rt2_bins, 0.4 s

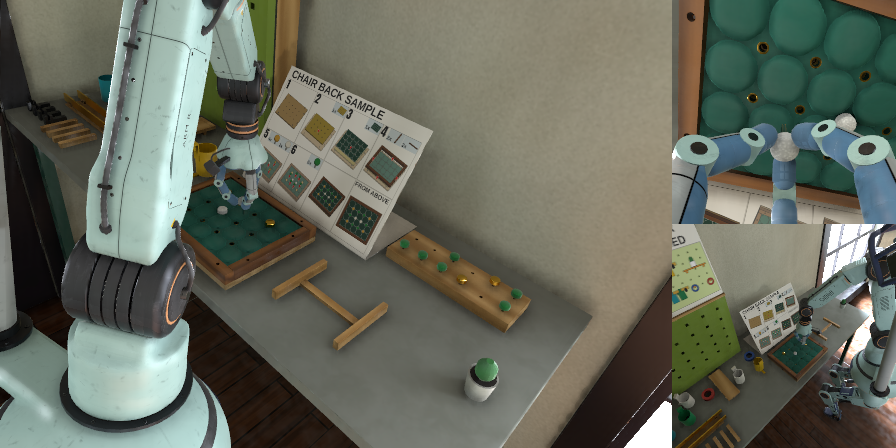R 343 140 102, 0 -1 -100, 47 88 -1, 15, tips 0 -14 146, 13 7 146, -14 9 146. Base. Camera -320 -393 678, 73 35 -59, 50 -86 12

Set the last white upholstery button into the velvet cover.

0 126 138 116 128 128 129 254 128 128 128 128 128 128 128 128 128 128 128 128
